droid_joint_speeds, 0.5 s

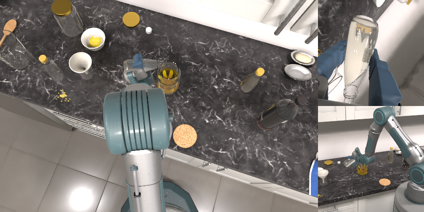R joints 21 46 121 0 -56 73, 668 -237 183, 88 -33 -35, 41 15 90, 52. Torso joints 355. Camera 226 -96 1040, 26 -14 -95, -45 -89 1

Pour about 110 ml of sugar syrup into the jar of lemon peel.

[0.04, -0.04, -0.03, -0.04, 0.08, 0.48, 0.53, 0.000]
